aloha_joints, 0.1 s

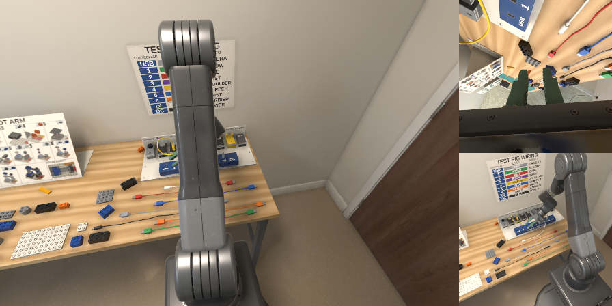R joints 6 46 89 59 62 16, 526 87 148, 8 75 -65, -84 -30 -45, 20. Torso joints 530. Base. Head -12 44. Camera -88 -17 755, 70 -15 -70, -21 -98 0
[0.104, 0.800, 1.561, 1.028, 1.081, 0.280, 0.18, 0.530, 0.000, 0.000, 0.000, -0.209, 0.769]

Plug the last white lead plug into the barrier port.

[0.061, 0.812, 1.595, 1.097, 1.042, 0.542, 0.18, 0.530, 0.000, 0.000, 0.000, -0.207, 0.767]
